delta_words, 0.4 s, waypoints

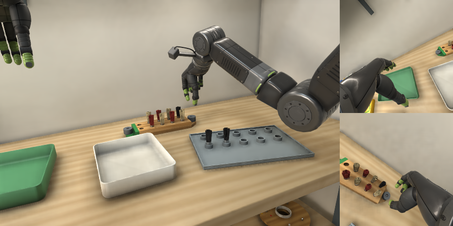R 57 231 784, 0 100 0, -34 0 94, 25, tips 15 18 124, 15 74 125, 6 43 74, -10 40 66, -22 39 59. L -279 34 460, 0 100 0, 57 0 -82, 96, tips 15 12 123, 21 -106 124, 4 -106 125, -13 -107 122, -28 -104 102. Camera 322, -2 33 94, 100 7 0

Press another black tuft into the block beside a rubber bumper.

R right 25 up 17 near 62 ccw 3 close 6t500505500i500496500m500500499r500501499l500500500 L right 0 tipaway 0
